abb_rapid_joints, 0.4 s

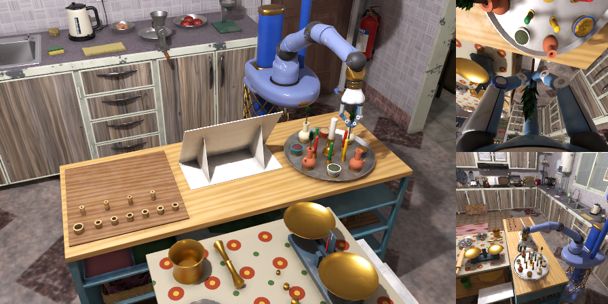R joints 4 49 5 47 -6 72 -73, 717 -25 242, 22 -4 -98, 29 96 3, 1, tips 0 -9 147, 8 4 146, -7 4 147. Torso joints 590. Base. Camera 1941 -982 1176, -76 27 -59, 33 94 0
MoveAbsJ [3.5,48.9,4.9,47.1,-5.8,71.6,-72.7], vmax, fine, tool0;
g_MoveTo 1.3;
Set_thumb [0.0,-9.2,146.7];
Set_index [7.6,4.1,146.5];
Set_middle [-7.3,3.8,147.2];
Set_torso [590.0];
Set_base [0.0,0.0,0.0];

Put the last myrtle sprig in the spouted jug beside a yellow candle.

MoveAbsJ [-1.4,55.7,5.1,42.5,-6.5,71.1,-69.2], vmax, fine, tool0;
g_MoveTo 0.0;
Set_thumb [0.0,-1.9,142.9];
Set_index [1.2,-1.5,142.4];
Set_middle [0.5,-1.2,142.9];
